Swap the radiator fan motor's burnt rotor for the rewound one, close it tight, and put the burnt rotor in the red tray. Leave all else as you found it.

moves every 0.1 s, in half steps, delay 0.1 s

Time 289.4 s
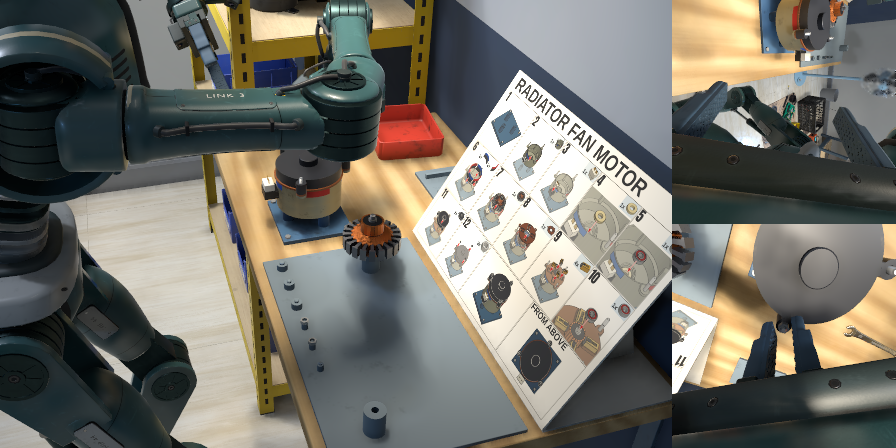C534 R505649515500600499417500556018e502593440 L451634552541559430495425434110e354607597

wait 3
R499500498500500500492
hold
R500500500
R500500500500500500496
hold
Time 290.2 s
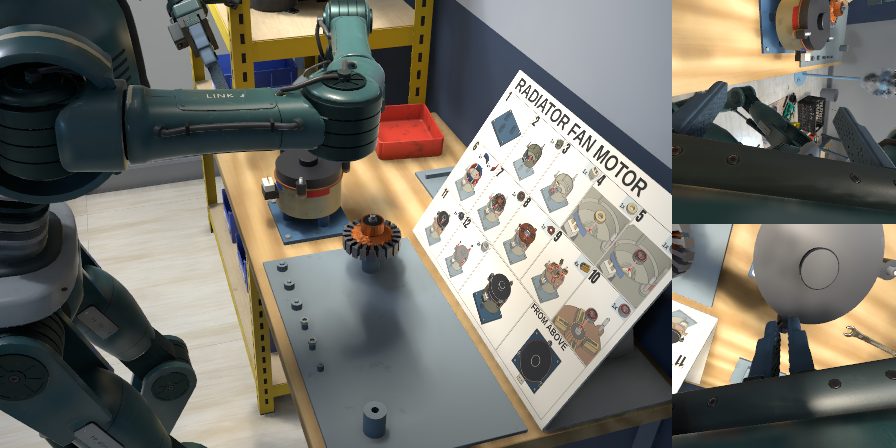C534 R505649515500600499417500556010e502593440 L451634552541559430495425434110e354607597

R500500500500500500496
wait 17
R500500500500490500500
R500500500500460500500
R500500500500432500500
R498500501500422500500
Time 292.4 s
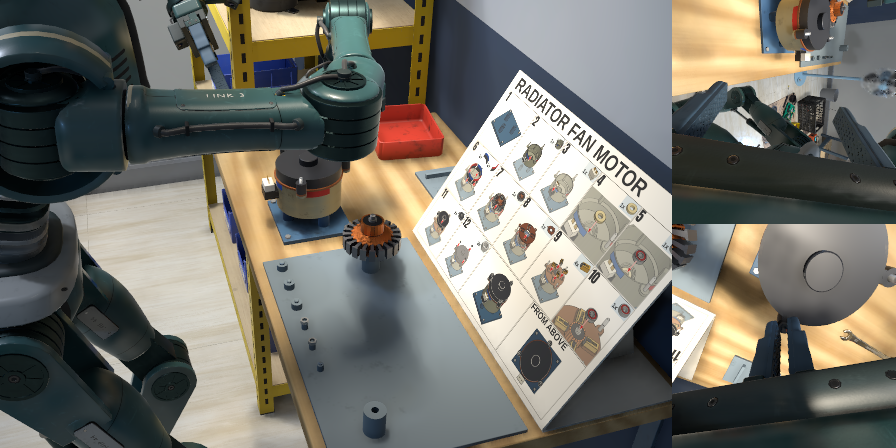C534 R505649515500600499410500544010e502593440 L451634552541559430495425434110e354607597

R498500501500420500500
R498500501500420500500
R500500500500420500500
R500500500500420500500
R500500500500418500500
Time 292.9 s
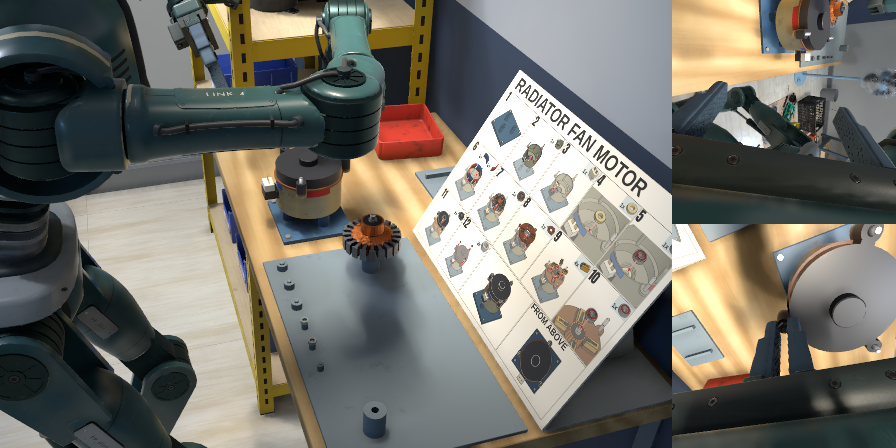C534 R505649515501600500404501473010e502592440 L451634552541559430495425434110e354607597

R500500500498418501500
R500500500498420501500
R500500500500420500500
R500500500501420502500
R500500500500420500500
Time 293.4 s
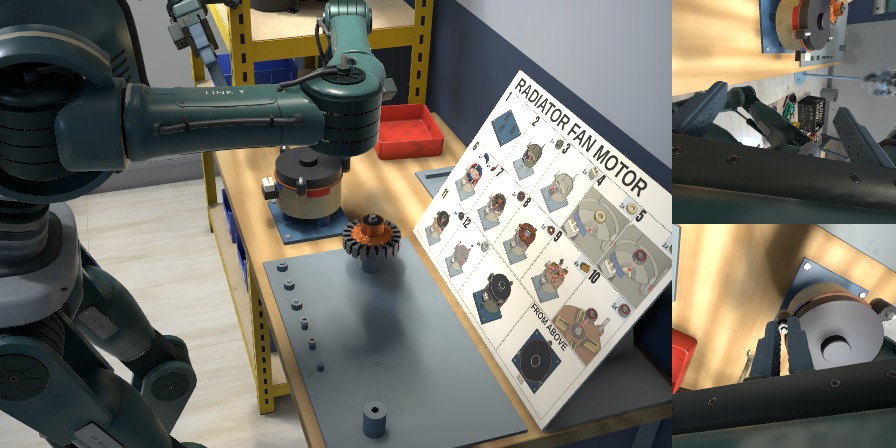C534 R505649515501600500448500414010e502592440 L451634552541559430495425434110e354607597

R500500500500420500500
R500500500500420500500
R500500500498420501500
R500500500498420501500
R500500500500420500500
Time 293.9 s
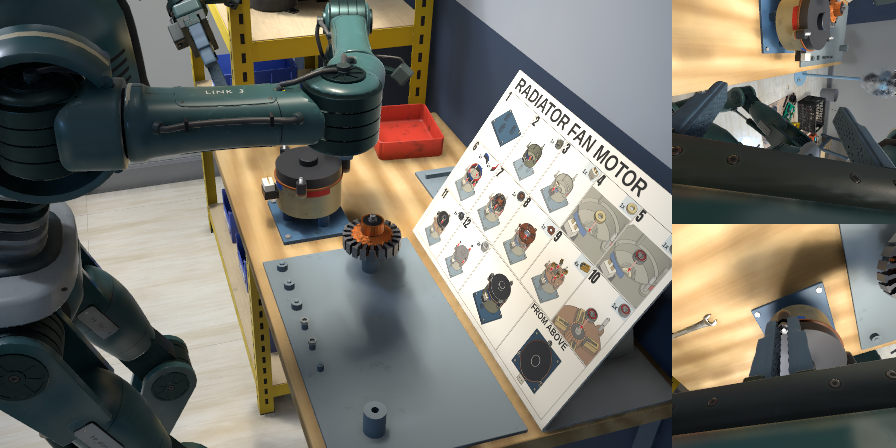C534 R505649515500600500520500402010e502591440 L451634552541559430495425434110e354607597

R500500500500420500500
R500500500500420500500
R500500500500430500500
R500500500500460500500
hold
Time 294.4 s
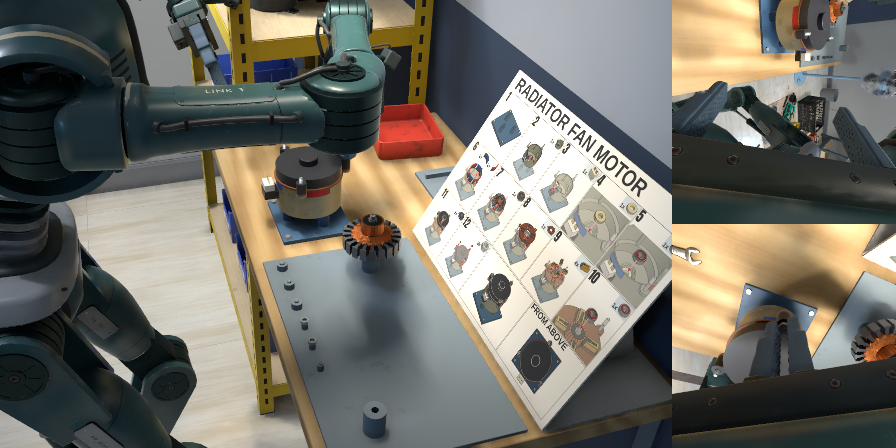C534 R505649515500600500580500440010e502591440 L451634552541559430495425434110e354607597

hold
R500500500500500500500
hold
R500498500
hold
R500496500
hold
R500500500
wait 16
R500500500500500500514
R500500500500500500508
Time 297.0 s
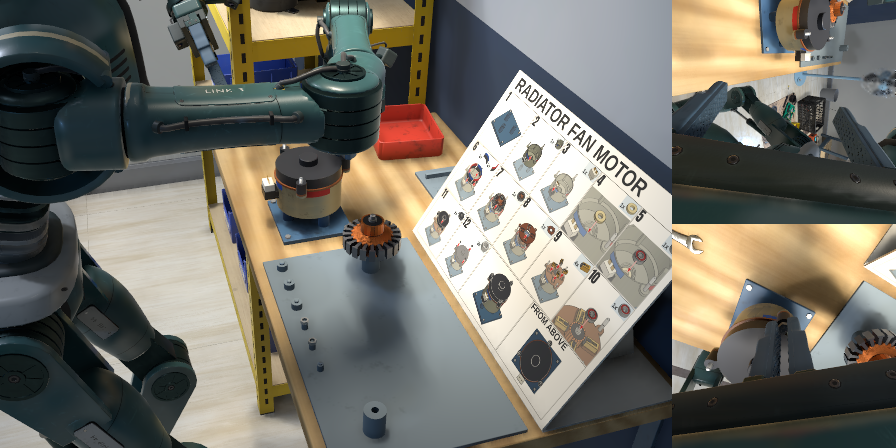C534 R505649515500600500583500444010e502591440 L451634552541559430495425434110e354607597

hold
hold
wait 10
R500500500500510500500
R500500500500534500500
R500500500500554500500
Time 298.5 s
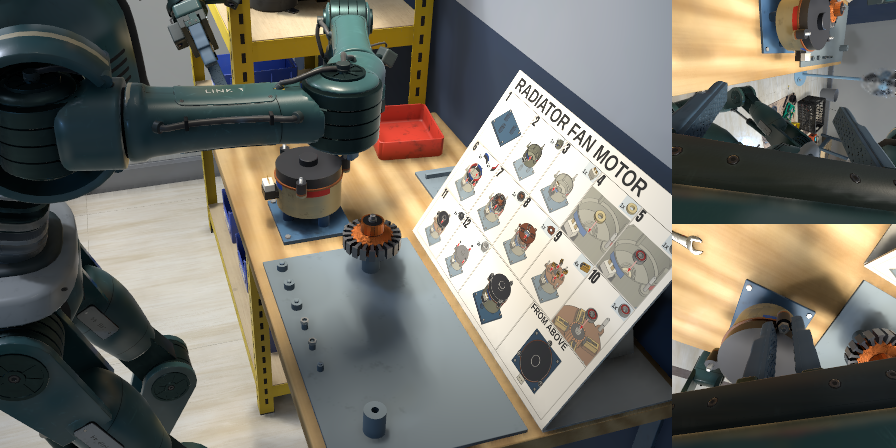C534 R505649515500600500582500442018e502591440 L451634552541559430495425434110e354607597

R500500500500560500500
R500500500500562500500
R500500500500562500500
R500500500500562500500
R500500500500564500500
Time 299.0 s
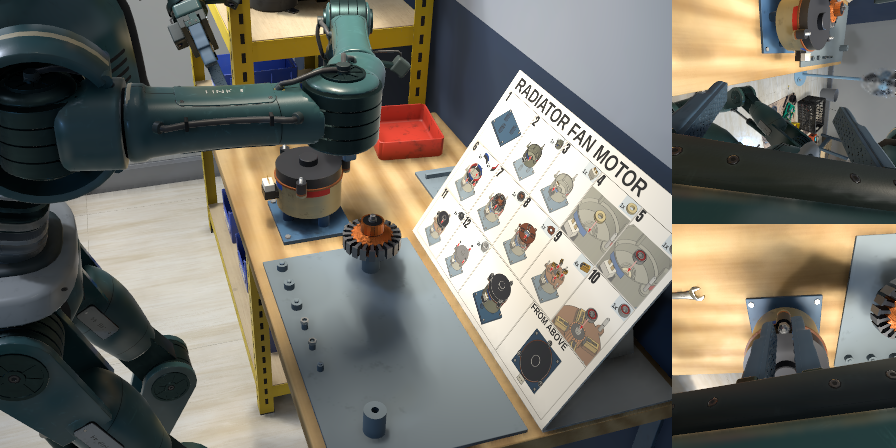C534 R505649515500600500540500409018e502591440 L451634552541559430495425434110e354607597

R500500500500562500500
R500500500502562499500
R500500500502562499500
R500500500500562500500
R501500502500562500500
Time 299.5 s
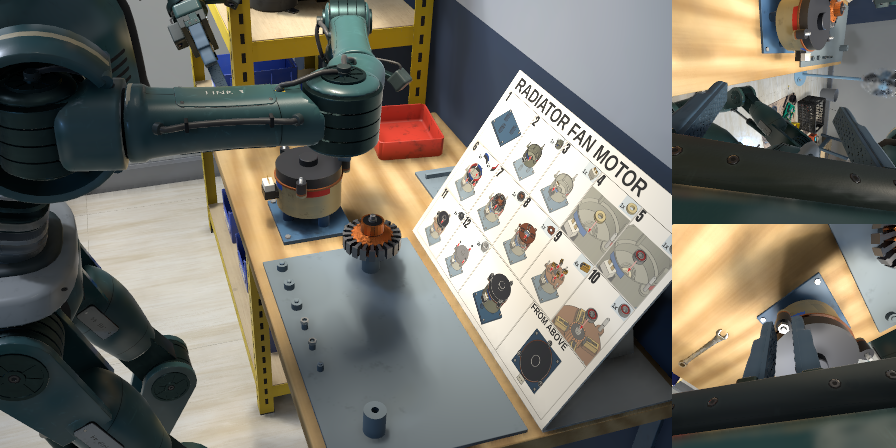C534 R505649515500600500483500401018e503592440 L451634552541559430495425434110e354607597

R501500502500562500500
R500500500500562500500
R500500500500562500500
R500500500500562500500
R500500500500562500500
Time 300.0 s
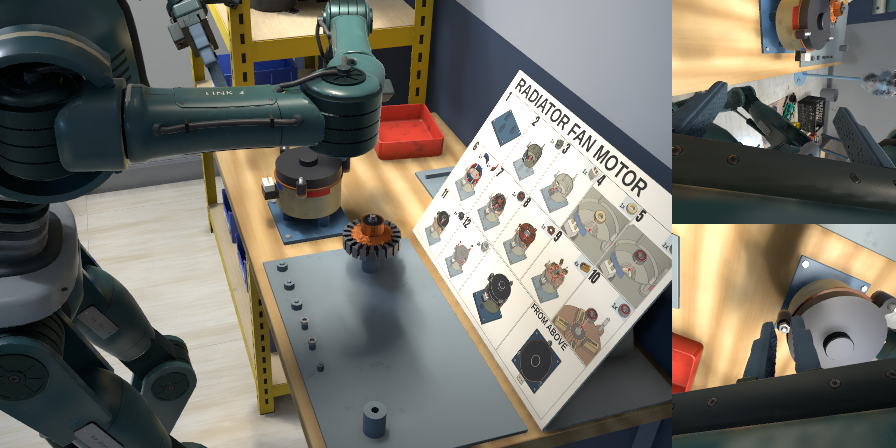C534 R505649515500600500432500427018e502592440 L451634552541559430495425434110e354607597

R499500498500562500500
R499500498500562500500
R500500500500562500500
R500500500500562500500
R500500500500562500500
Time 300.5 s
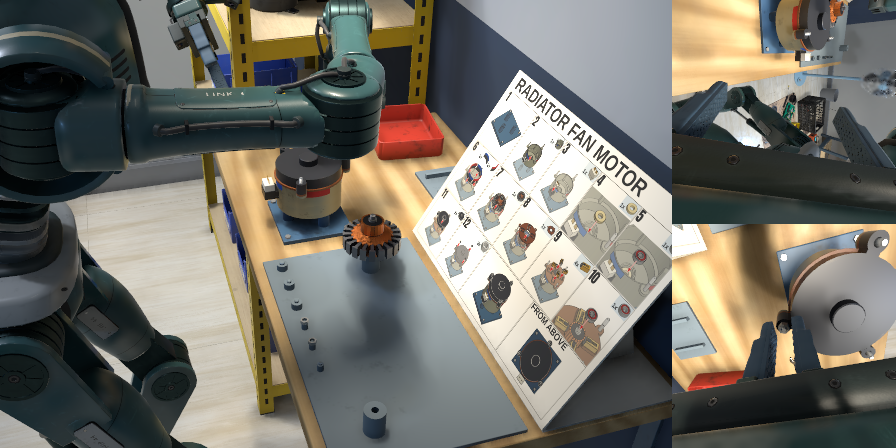C534 R505649515500600500403500476018e502592440 L451634552541559430495425434110e354607597

R500500500500562500500
R500500500500562500500
R499500498499564498500
R499500498499562498500
R500500500500552500500
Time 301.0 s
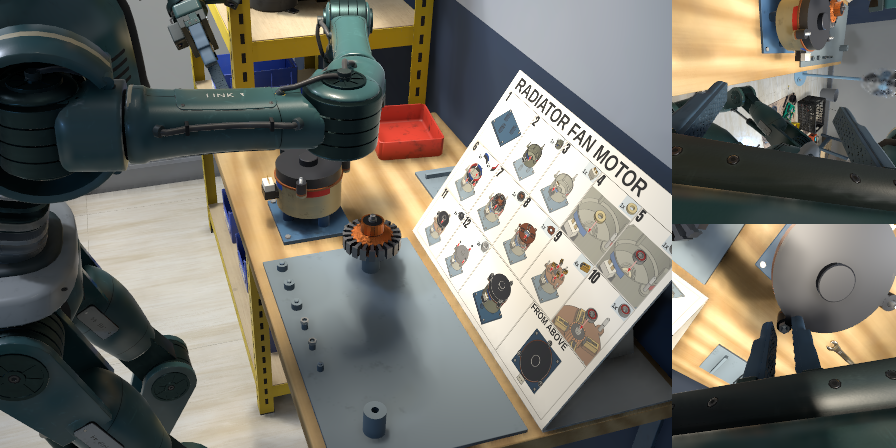C534 R505649515500600499406500534018e502593440 L451634552541559430495425434110e354607597

R501500502500528500500
R500500500500508500500
R500500500
hold
hold
hold
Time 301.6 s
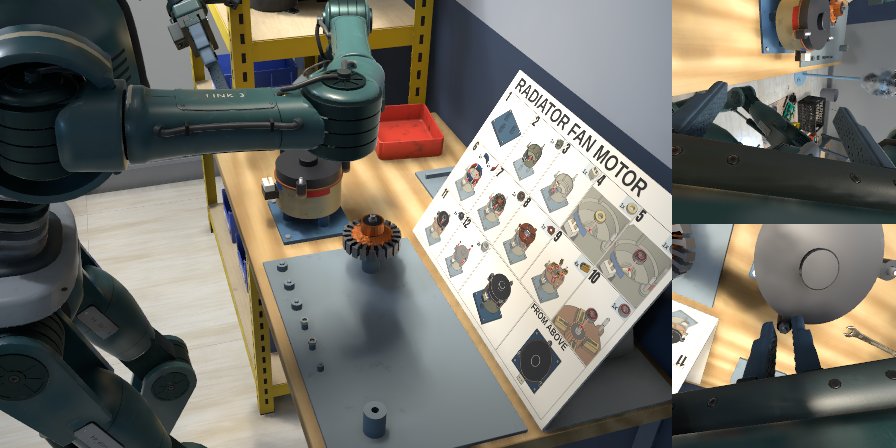C534 R505649515500600499417501556018e502593440 L451634552541559430495425434110e354607597

hold
R500500500500500500492
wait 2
R500500500500500500496
hold
R500500500500500500496
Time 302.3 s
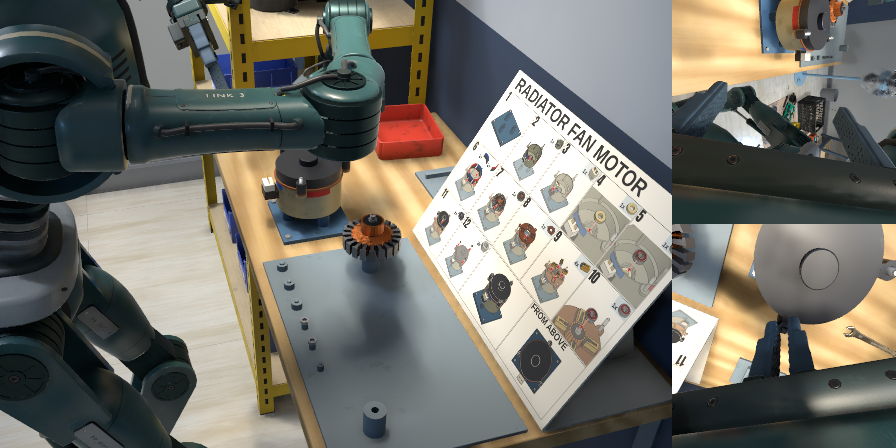C534 R505649515500600499417501556010e502593440 L451634552541559430495425434110e354607597

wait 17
R500500500500488500500
R500500500500458500500
R500500500500430500500
R500500500500420500500
R500500500500420500500
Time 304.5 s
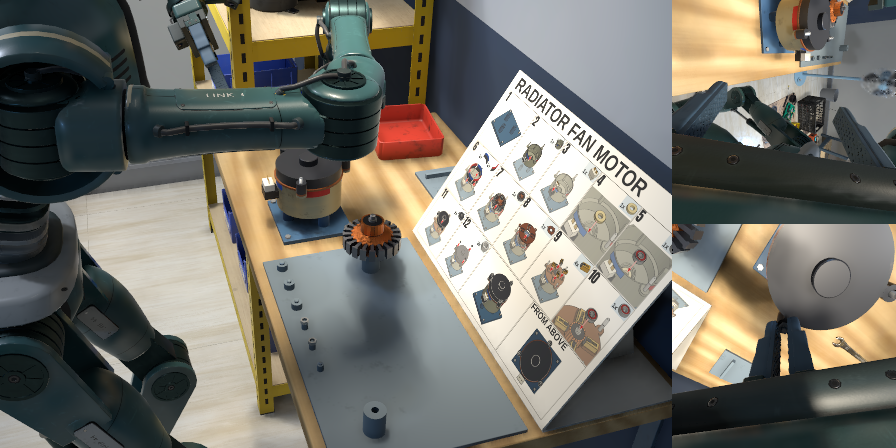C534 R505649515500600499405501530010e502593440 L451634552541559430495425434110e354607597

R500500500500422500500
R500500500500420500500
R500500500500418500500
R500500500500420500500
R500500500500420500500
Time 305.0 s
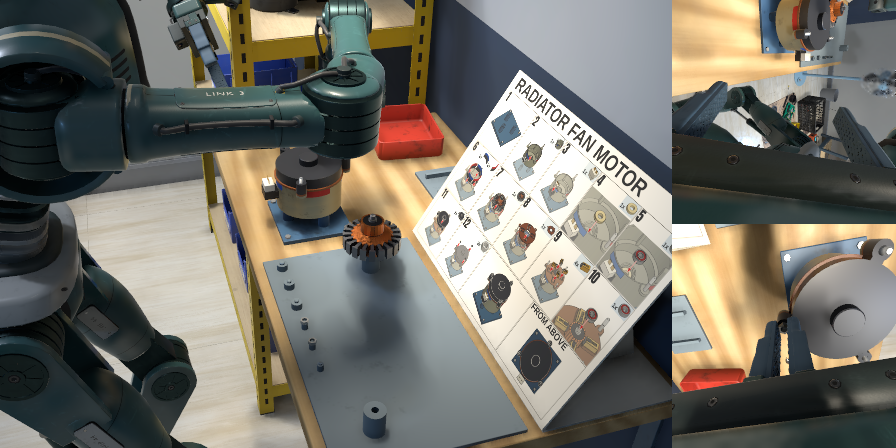C534 R505649515501600500410501457010e502592440 L451634552541559430495425434110e354607597

R500500500498420501500
R500500500498420501500
R500500500500420500500
R500500500500420500500
R500500500500420500500
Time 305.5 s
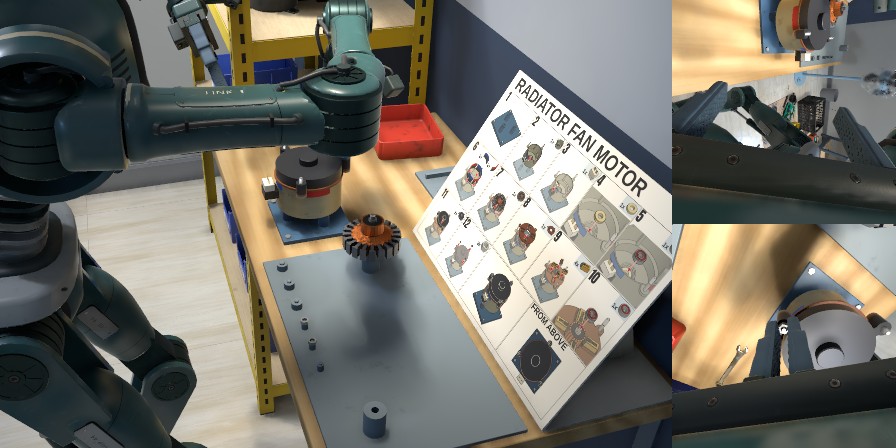C534 R505649515501600500463500407010e502592440 L451634552541559430495425434110e354607597

R500500500500420500500
R500500500500420500500
R500500500498420501500
R500500500498420501500
R500500500500418500500
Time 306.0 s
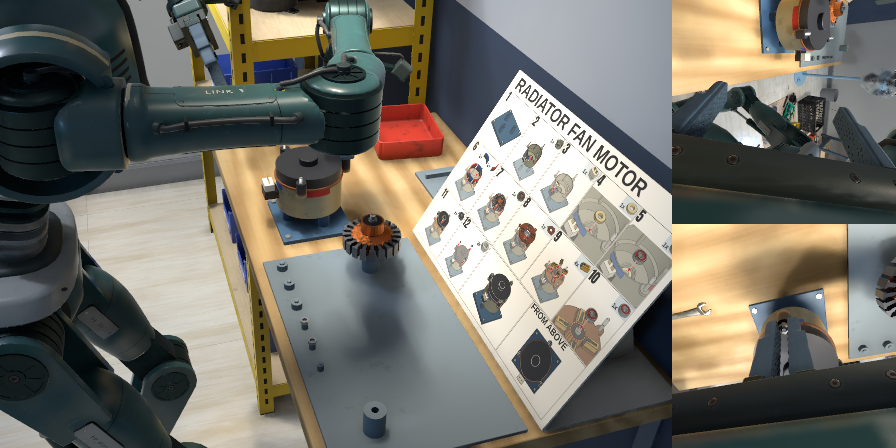C534 R505649515500600500536500407010e503591440 L451634552541559430495425434110e354607597

R500500500500420500500
R500500500500432500500
R500500500500464500500
R500500500500490500500
hold
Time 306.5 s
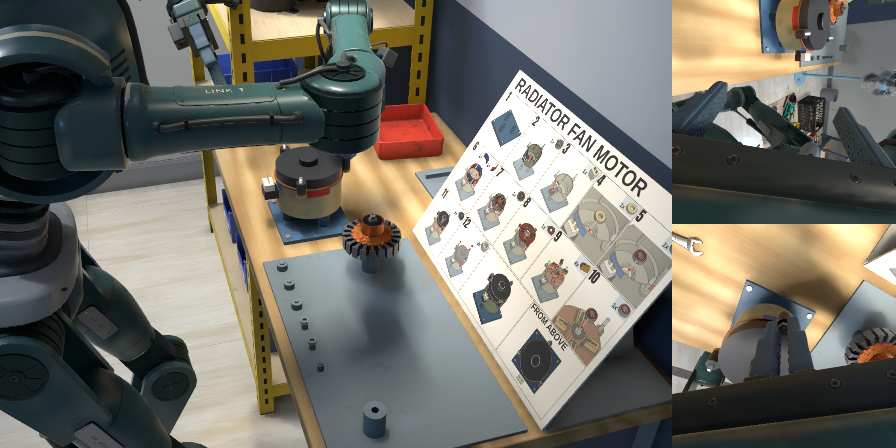C534 R505649515500600500583500444010e502591440 L451634552541559430495425434110e354607597

hold
hold
hold
hold
R500498500
hold
R500496500
hold
R500500500
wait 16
R500500500500500500515
R500500500500500500508
hold
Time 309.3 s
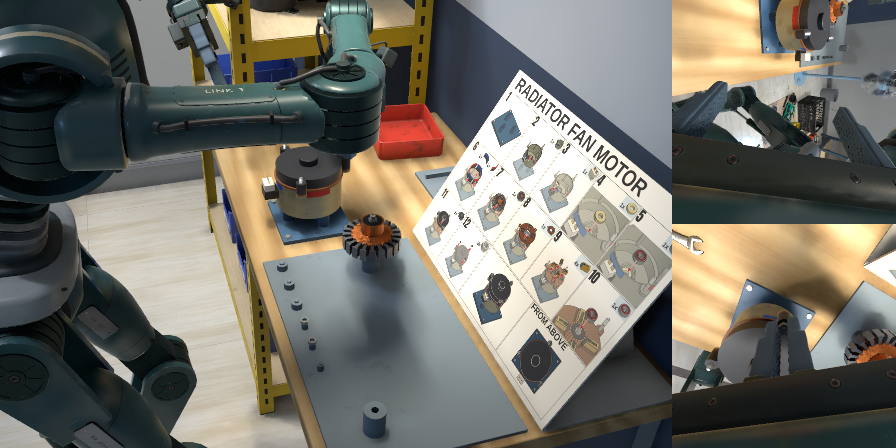C534 R505649515500600500583500444012e502591440 L451634552541559430495425434110e354607597

hold
hold
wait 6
R500500500500508500500
R500500500500530500500
R500500500500552500500
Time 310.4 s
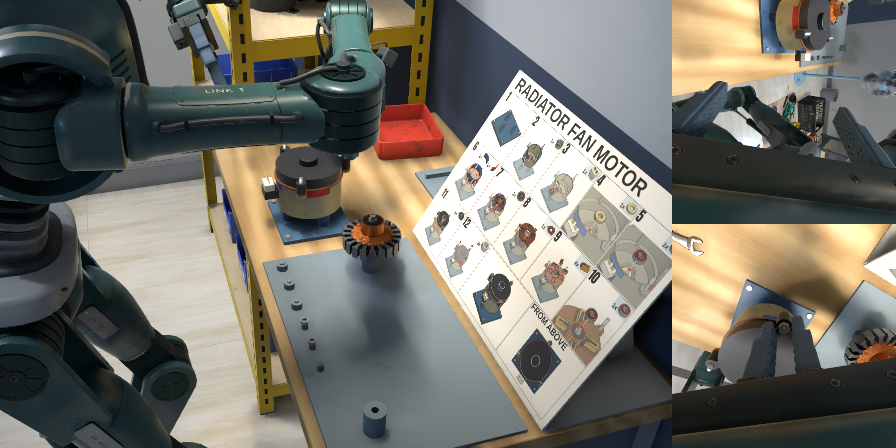C534 R505649515500600500582500442018e502591440 L451634552541559430495425434110e354607597

R500500500500562500500
R500500500500562500500
R500500500500562500500
R500500500500562500500
R500500500500562500500
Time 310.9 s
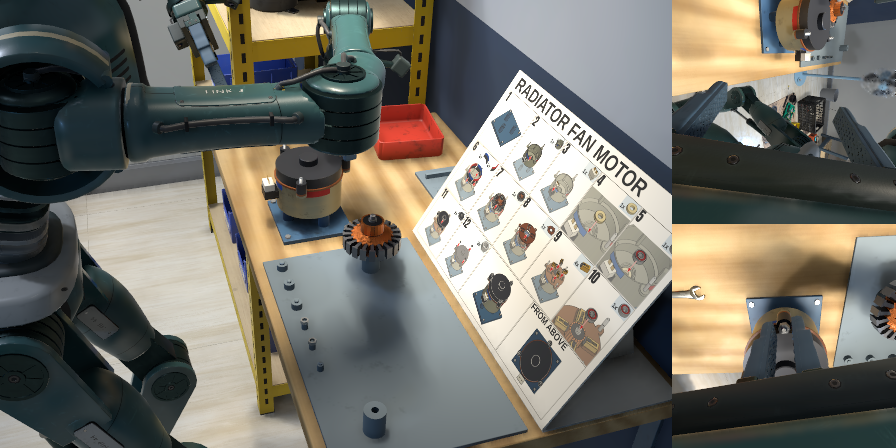C534 R505649515500600500541500409018e502591440 L451634552541559430495425434110e354607597

R500500500500564500500
R500500500502564499500
R500500500502562499500
R500500500500562500500
R500500500500562500500
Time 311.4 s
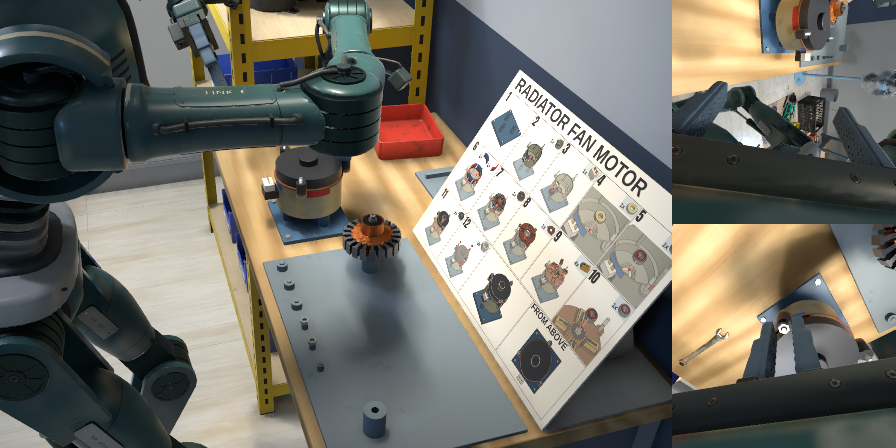C534 R505649515501600500484500401018e503592440 L451634552541559430495425434110e354607597

R500500500500562500500
R500500500500562500500
R500500500500562500500
R500500500500562500500
R500500500500562500500
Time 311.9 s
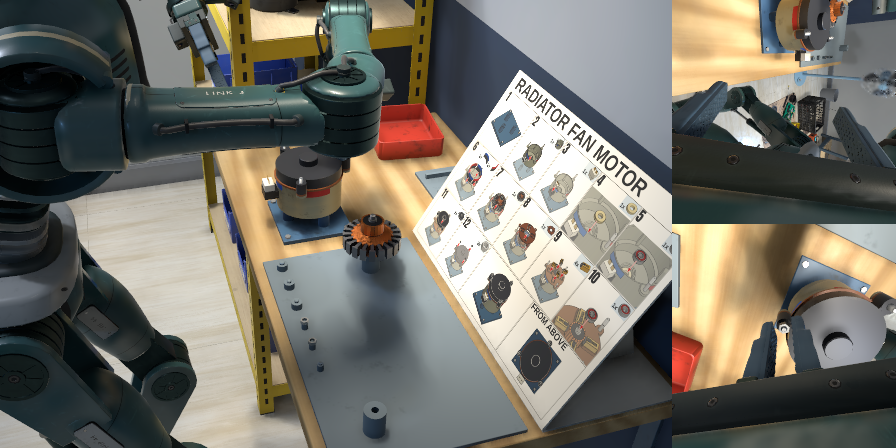C534 R505649515501600500432500426018e502592440 L451634552541559430495425434110e354607597

R500500500500562500500
R500500500500562500500
R499500498500562500500
R499500498500562500500
R500500500500562500500
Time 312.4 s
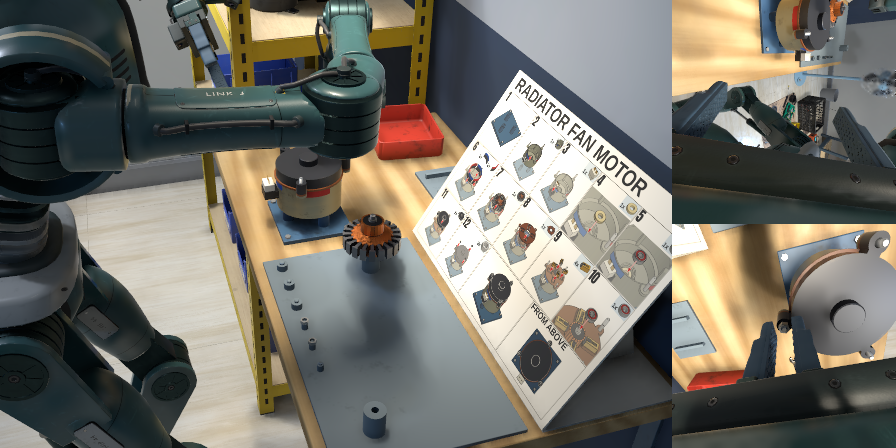C534 R505648515500600500403500475018e502592440 L451634552541559430495425434110e354607597

R500500500500562500500
R500500500500562500500
R500500500500562500500
R501500502499562498500
R500500500499556498500
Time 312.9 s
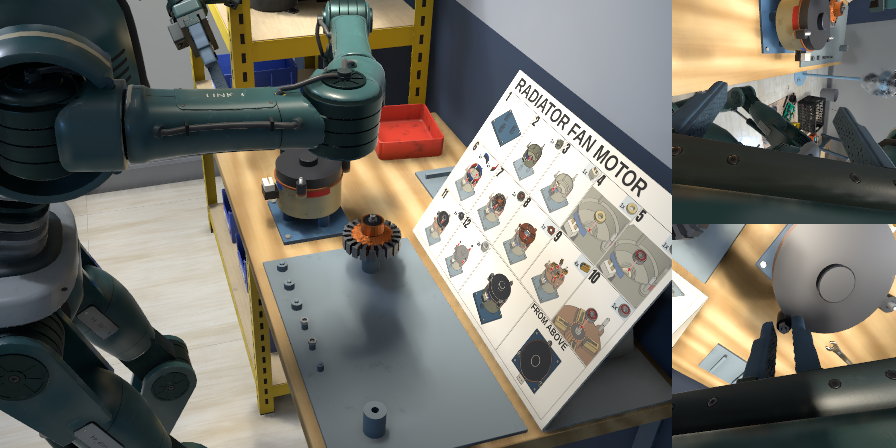C534 R505648515500600499405500533018e502593440 L451634552541559430495425434110e354607597

R500500500500532500500
hold
hold
R500500500500500500500
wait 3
R500500500500500500492
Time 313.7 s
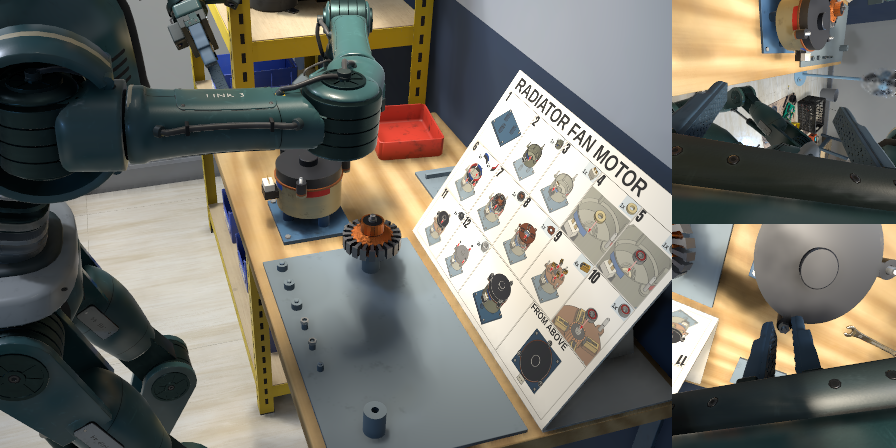C534 R505649515500600499417501556018e502593440 L451634552541559430495425434110e354607597

hold
R500500500500500500495
hold
hold
R502500499500500500496
hold
hold
hold
hold
R500500500
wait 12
R500500500500490500500
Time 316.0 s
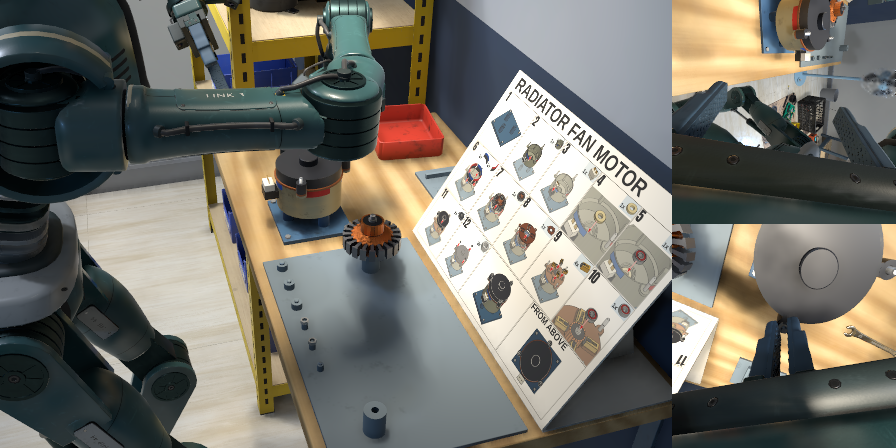C534 R505649515500600499417501556010e502593440 L451634552541559430495425434110e354607597

R500500500500460500500
R500500500500432500500
R500500500500422500500
R500500500500420500500
R500500500500420500500
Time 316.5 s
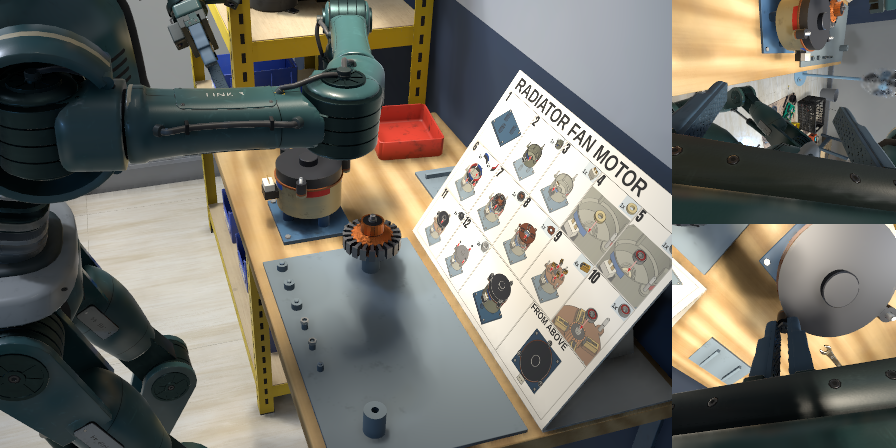C534 R505648515501600499401501510010e502593440 L451634552541559430495425434110e354607597

R500500500500420500500
R500500500500420500500
R500500500500420500500
R500500500500420500500
R500500500498420501500
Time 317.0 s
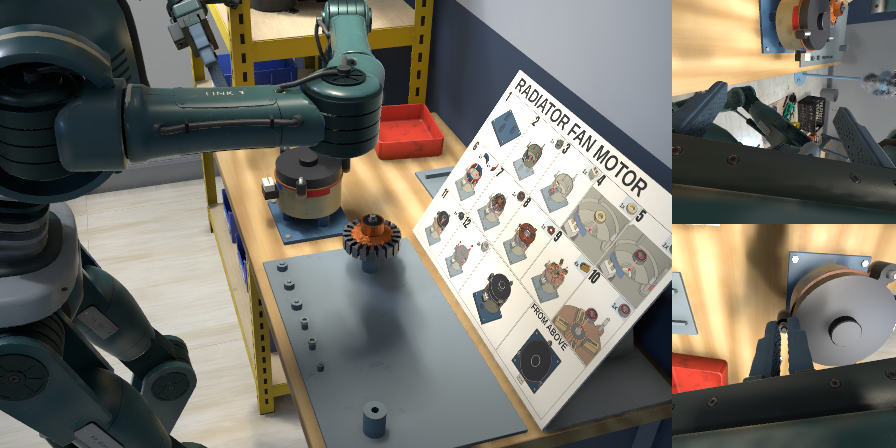C534 R505648515501600500420501439010e502592440 L451634552541559430495425434110e354607597

R500500500498420501500
R500500500500420500500
R500500500500420500500
R500500500500418500500
R500500500500420500500
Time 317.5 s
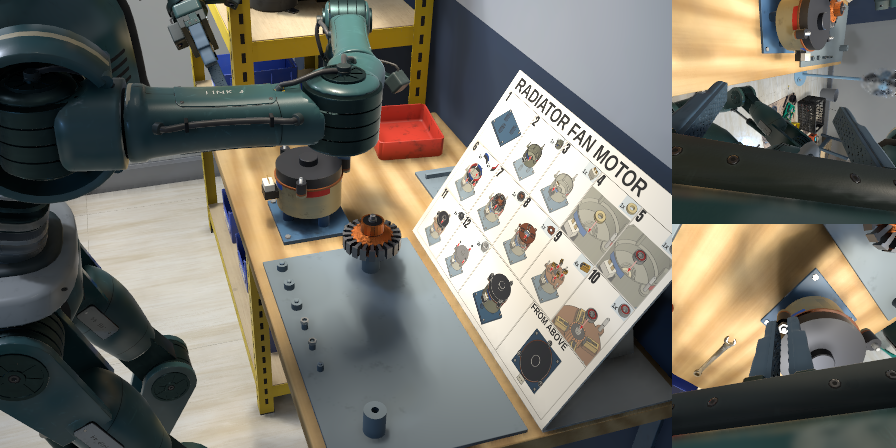C534 R505648515501600500483500401010e502592440 L451634552541559430495425434110e354607597

R500500500500420500500
R500500500500420500500
R500500500498420501500
R500500500498420501500
R500500500500420500500
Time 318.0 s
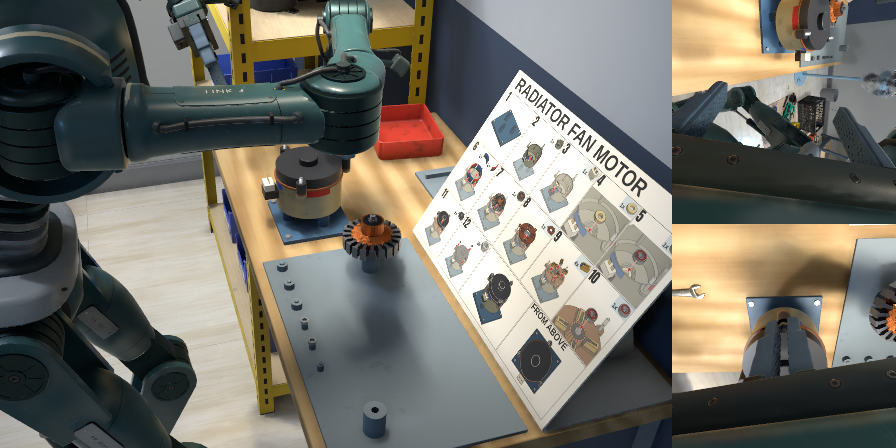C534 R505648515500600500554500416010e503591440 L451634552541559430495425434110e354607597

R500500500500430500500
R500500500500460500500
R500500500500486500500
hold
hold
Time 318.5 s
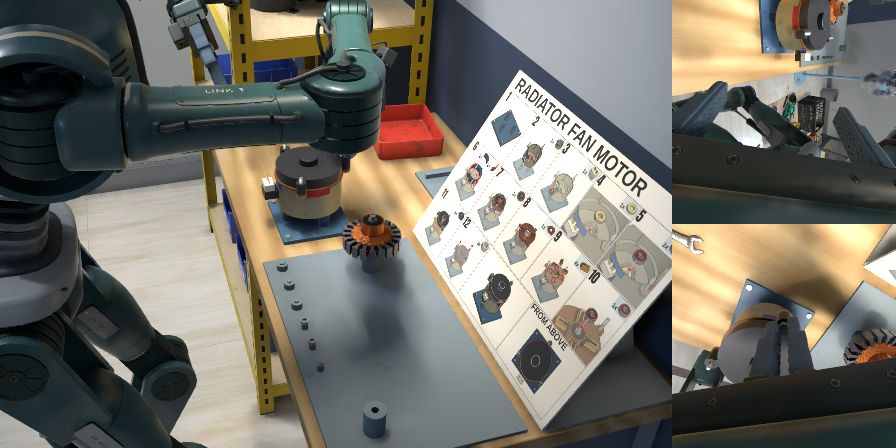C534 R505648515500600500583500445010e503591440 L451634552541559430495425434110e354607597

hold
hold
R502498499
hold
R500500500
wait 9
R502500499
hold
hold
hold
hold
R500500500
hold
hold
R500500500500500500515
R500500500500500500508
hold
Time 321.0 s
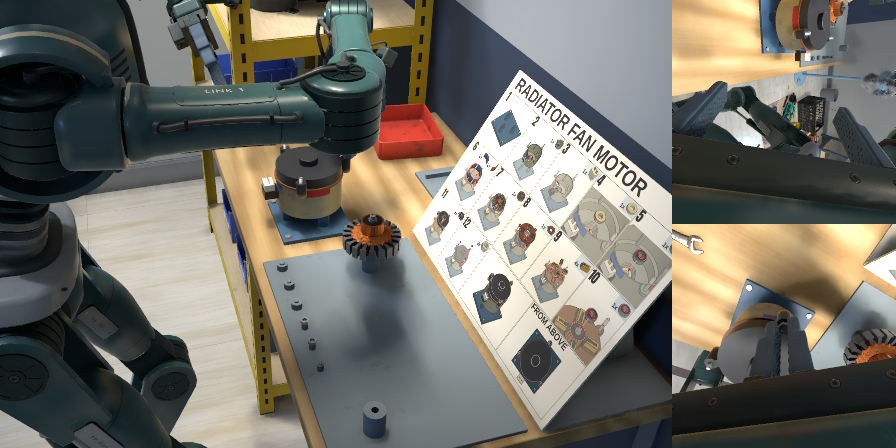C534 R505648515500600500583500444014e503591440 L451634552541559430495425434110e354607597

hold
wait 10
R500500500500500500495
hold
R500500500500500500496
R500500500500500500497
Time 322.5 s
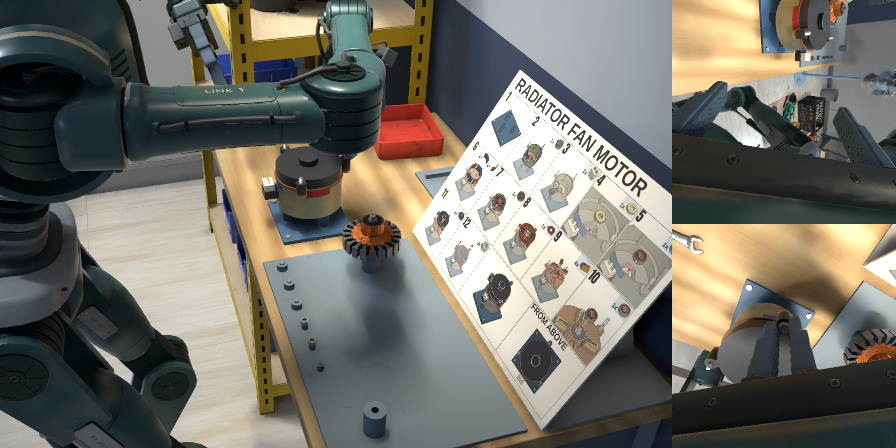C534 R505648515500600500583500444010e503591440 L451634552541559430495425434110e354607597

R500500500500500500497
hold
hold
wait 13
R500500500500500500508
hold
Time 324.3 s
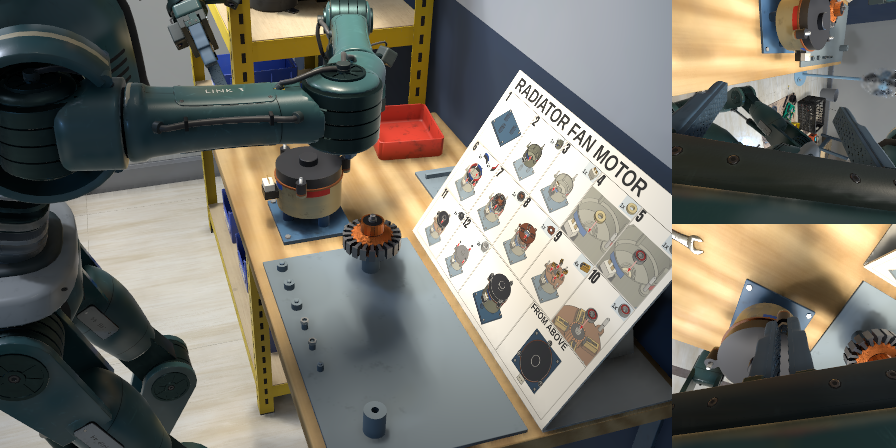C534 R505648515500600500583500444010e503591440 L451634552541559430495425434110e354607597

hold
hold
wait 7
R500500500500508500500
R500500500500530500500
R500500500500552500500
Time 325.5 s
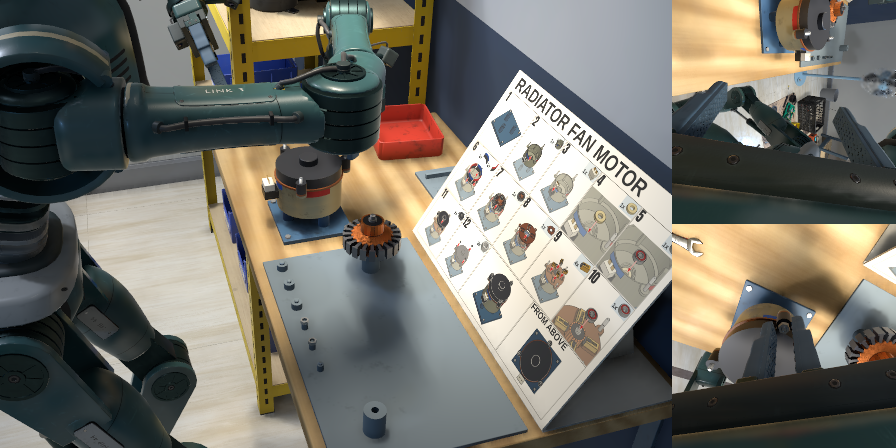C534 R505648515500600500580500440018e503591440 L451634552541559430495425434110e354607597

R500500500500562500500
R500500500500562500500
R500500500500562500500
R500500500500562500500
R500500500500562500500
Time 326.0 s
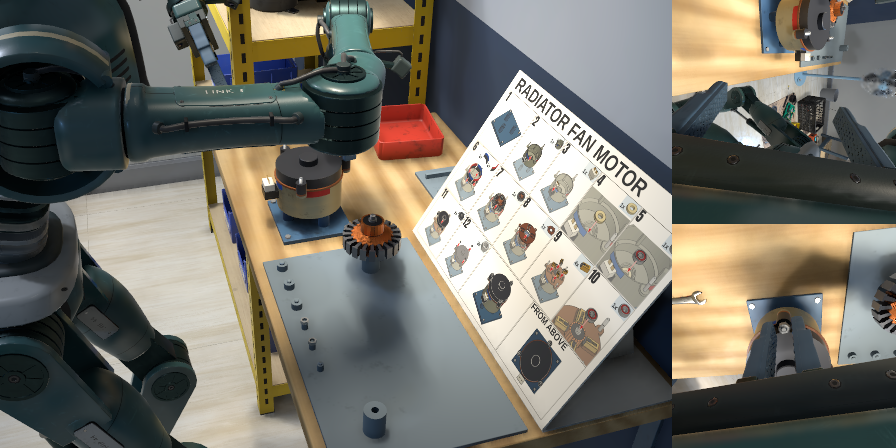C534 R505648515500600500536500407018e503591440 L451634552541559430495425434110e354607597

R500500500500562500500
R500500500500562500500
R500500500500562500500
R500500500500562500500
R500500500500562500500
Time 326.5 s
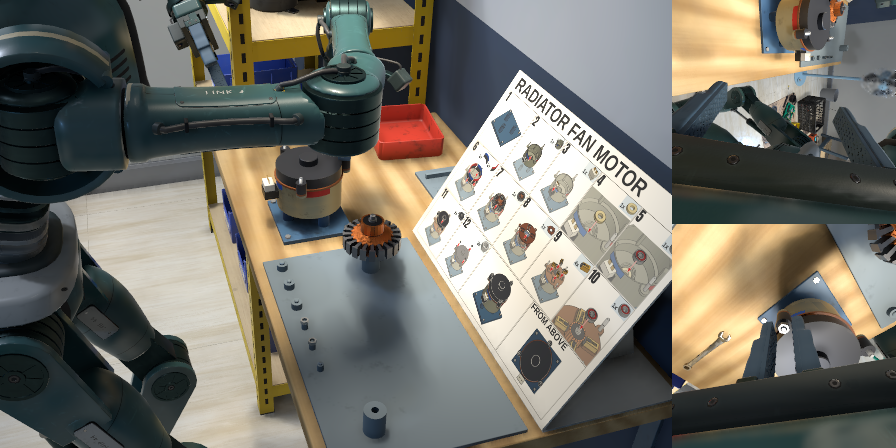C534 R505648515500600500479500402018e502592440 L451634552541559430495425434110e354607597

R500500500500562500500
R500500500500562500500
R500500500500562500500
R500500500500562500500
R500500500500562500500
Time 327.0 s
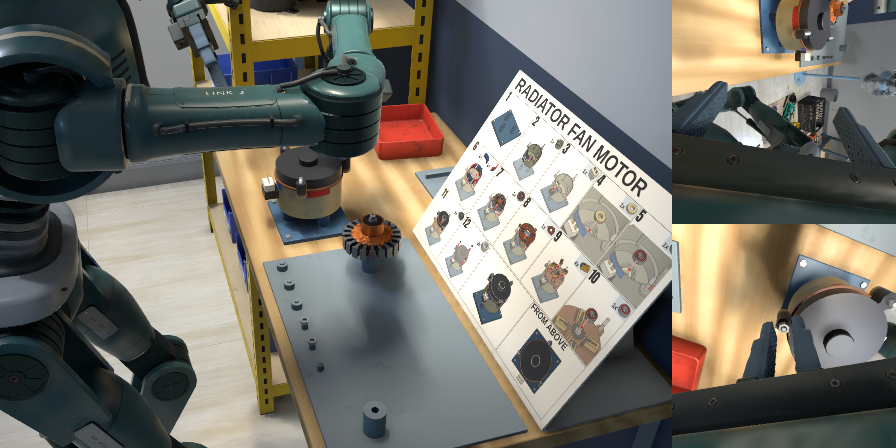C534 R505648515500600500428500430018e502592440 L451634552541559430495425434110e354607597

R500500500500562500500
R500500500500562500500
R500500500500562500500
R500500500500562500500
R500500500500562500500
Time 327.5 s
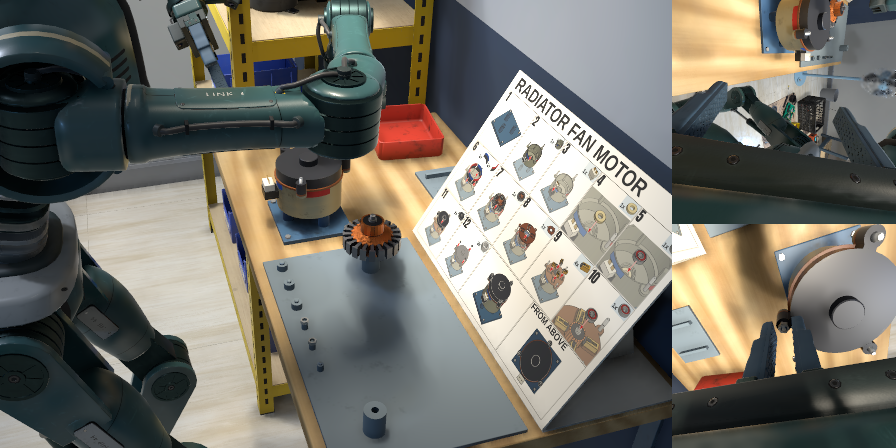C534 R505648515500600500402500481018e502592440 L451634552541559430495425434110e354607597

R500500500500562500500
R500500500500562500500
R500500500500562500500
R500500500500562500500
R500500500500554500500
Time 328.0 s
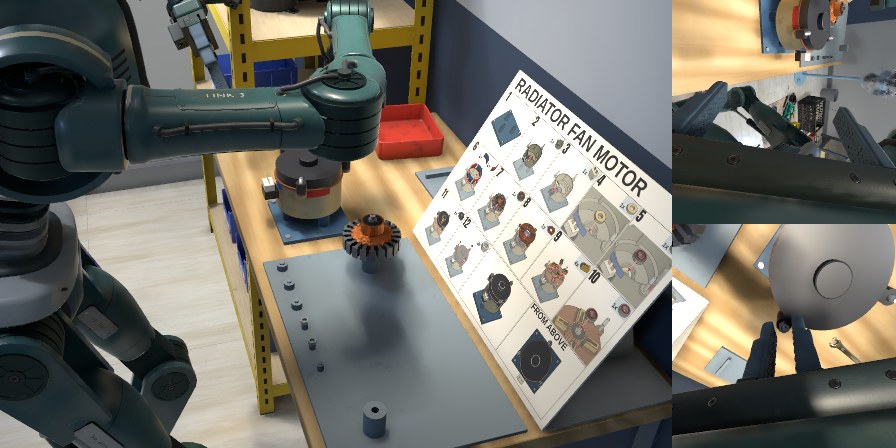C534 R505648515500600500408500538018e502593440 L451634552541559430495425434110e354607597

R499500498500532500500
hold
hold
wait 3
R501500502
hold
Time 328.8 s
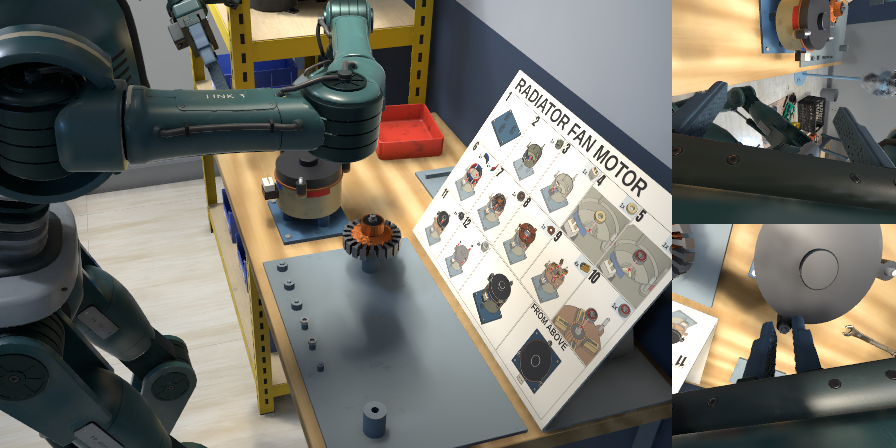C534 R505648515500600500417499556018e502593439 L451634552541559430495425434110e354607597

hold
R500500500500500500495
hold
hold
R500500500500500500496
